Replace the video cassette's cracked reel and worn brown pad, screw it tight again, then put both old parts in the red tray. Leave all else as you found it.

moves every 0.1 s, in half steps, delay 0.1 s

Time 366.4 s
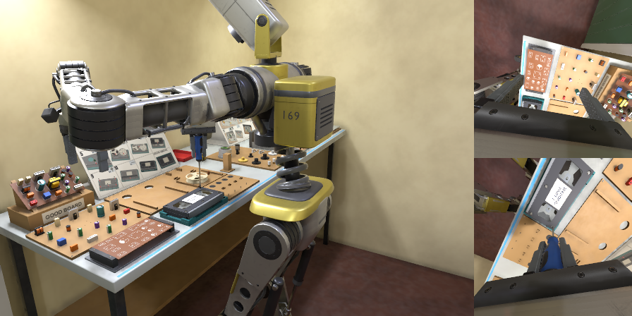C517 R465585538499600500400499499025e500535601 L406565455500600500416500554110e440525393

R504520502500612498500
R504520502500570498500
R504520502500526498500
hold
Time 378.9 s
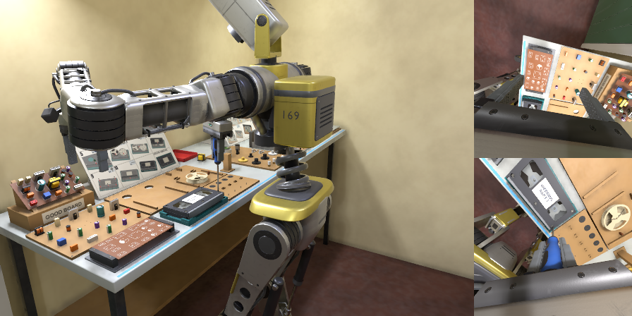C517 R481584527498600502466497594025e496538597 L406565455500600500416500554110e440525393

R500510496496618500500e500502500
R500510496496620500500e500492502
R500510496496620500500e503506504
R500510498496620502500
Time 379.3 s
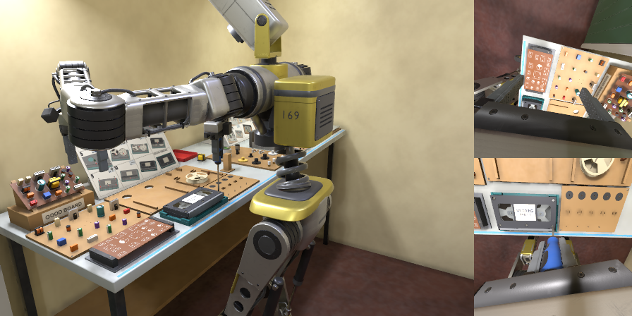C517 R481584527499600502552499586025e496537596 L406565455500600500416500554110e440525393

R500510498496620502500
R500510498496610502500
R500510498498570502500
R500510498498526500500
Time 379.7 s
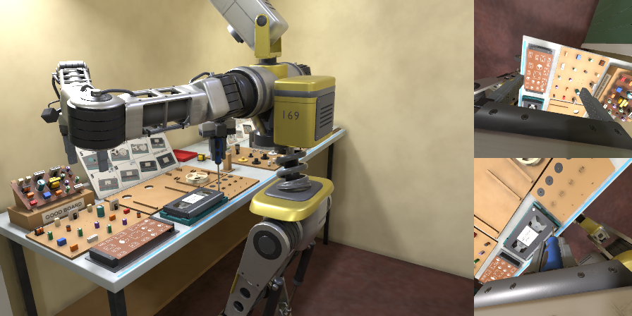C517 R481584527498600502596501529025e496541596 L406565455500600500416500554110e440525393

hold
hold
R500502500
R500494500498494500500
R500492500498452500500
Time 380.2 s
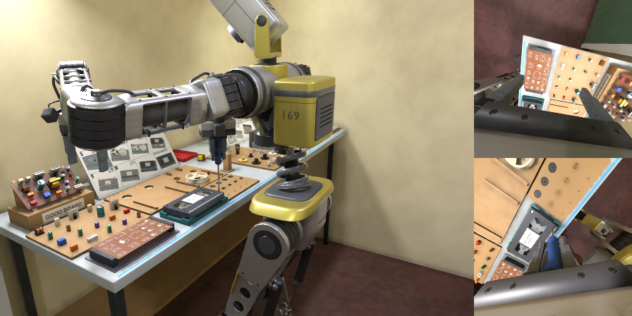C517 R481584527499600502596501527025e496541596 L406565455500600500416500554110e440525393

R500496500500408498500 L500500500
R500500500502388498500
R500500500502384500500
R500500502500384500500
